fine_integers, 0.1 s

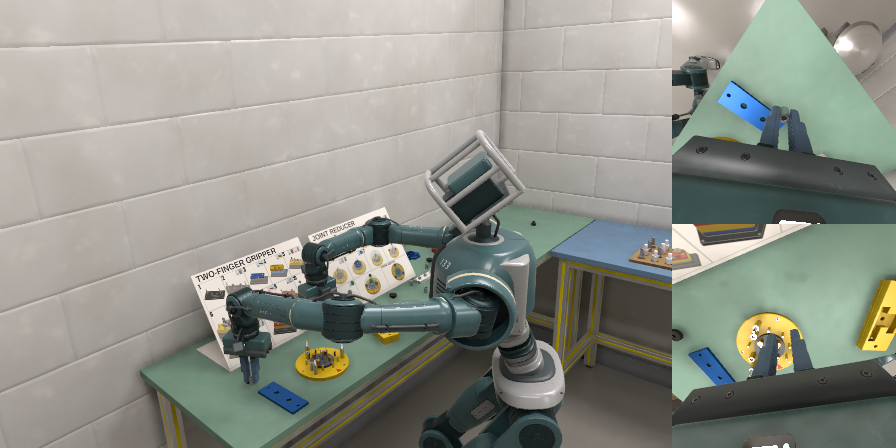R 494 -22 111, 0 -1 -100, -59 -81 0, 19. L 591 275 100, 0 0 -100, 100 -1 0, 13. Base. Camera 63 1309 861, 25 -92 -31, -97 -24 -6
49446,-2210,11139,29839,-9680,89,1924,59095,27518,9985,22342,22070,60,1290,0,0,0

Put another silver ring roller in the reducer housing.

47311,-7654,11239,29805,-9680,-2,1924,57872,26039,11885,22347,22095,37,26,6,-1,2
